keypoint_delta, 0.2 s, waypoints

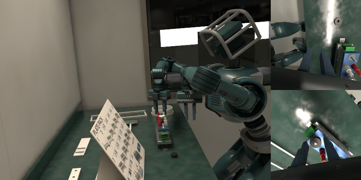R 97 458 1487, 0 100 0, 81 0 -58, 38. L 218 429 1282, 0 100 0, -97 0 25, 22. Base. Camera 1365, -2 21 98, 100 8 0

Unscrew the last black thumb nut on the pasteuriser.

R500495500518500516483500484 L500500500 B500500500
